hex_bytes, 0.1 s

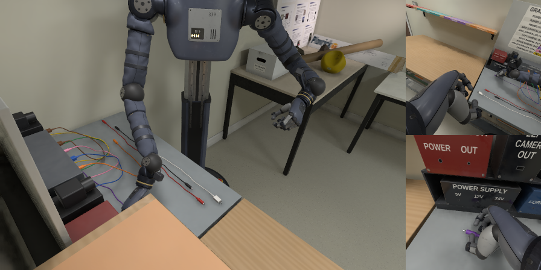R -168 762 486, 29 85 -44, -83 0 -56, 10, tips 18 29 106, 17 65 107, 7 43 74, -10 40 66, -21 39 60. L 291 492 773, -76 65 5, 8 1 100, 13, tips 17 -27 107, 17 -67 108, 6 -44 74, -10 -40 66, -21 -39 60. Base. Camera 786, 4 59 81, 100 -6 0

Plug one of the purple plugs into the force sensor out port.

7F8808811800800800E3B800800800800800800800800800800800800800800800800800800800800800DC6800800800800800800800800800800800800800800800800800800
